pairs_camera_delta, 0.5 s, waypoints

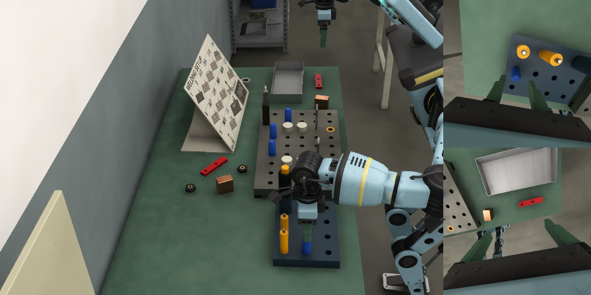R 389 -424 2115, 7 81 58, 12 -59 80, 110. L 226 220 1465, 8 80 59, 12 -60 79, 45. Base. Camera 1165, -7 -81 -59

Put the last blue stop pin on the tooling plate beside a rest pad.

R: position x=+0 y=+0 z=+0 | L: position x=+1 y=+35 z=+23 rotation rx=-0.3 ry=-0.5 rz=-0.2 | base forward=+0 left=+0 turn_left=+0.0
